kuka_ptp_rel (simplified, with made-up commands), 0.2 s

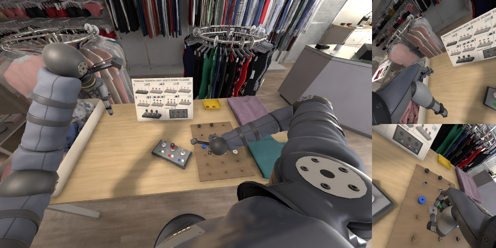R joints 71 69 -118 129 17 -80 124, 385 -334 69, 1 -1 -100, 77 -64 1, 11, tips 18 29 106, 18 65 108, 6 44 65, -10 41 58, -22 40 53. L joints 67 7 -38 92 25 -111 41, 609 47 377, 0 0 -100, -100 0 0, 96, tips 15 12 123, 21 -106 124, 4 -106 125, -13 -107 122, -28 -104 102. Torso joints 794. Base. Camera 120 -37 685, 59 -32 -74, -47 -88 0

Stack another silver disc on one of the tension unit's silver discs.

R: PTP_REL {A1 1.34, A2 -1.86, A3 0.72, A4 0.11, A5 0.54, A6 1.71, A7 -5.33}
R: GRIP(0.0)
L: PTP_REL {A1 -0.03, A2 0.05, A3 0.04, A4 -0.06, A5 0.03, A6 0.08, A7 -0.06}
